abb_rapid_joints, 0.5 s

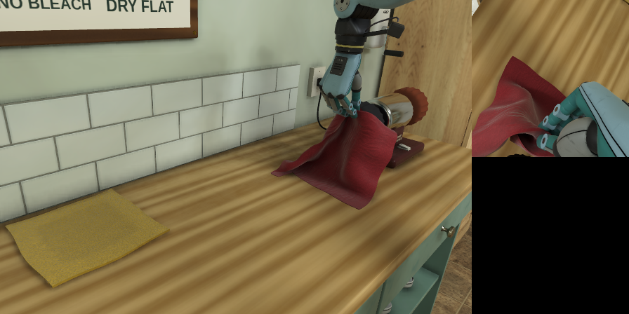R joints 78 31 16 79 -7 71 -98, 443 -635 1062, -46 -35 -82, 65 49 -57, 0, tips 15 38 125, 21 51 126, 4 49 126, -12 47 121, -28 49 109. Torso joints 583. Camera 710 195 1285, 0 -92 -39, -100 -2 3
MoveAbsJ [77.6,31.5,16.3,78.9,-6.9,70.9,-98.4], vmax, fine, tool0;
g_MoveTo 0.0;
Set_thumb [15.1,37.7,125.2];
Set_index [21.3,51.2,125.9];
Set_middle [4.4,49.2,126.1];
Set_ring [-12.5,46.9,121.1];
Set_little [-28.0,49.0,108.7];
Set_torso [582.7];

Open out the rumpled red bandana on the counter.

MoveAbsJ [79.4,35.4,17.2,84.1,-4.1,63.2,-100.4], vmax, fine, tool0;
Set_thumb [17.8,62.2,114.6];
Set_index [19.3,36.0,119.9];
Set_middle [4.8,42.4,122.4];
Set_ring [-12.4,47.5,122.0];
Set_little [-27.8,48.9,108.7];
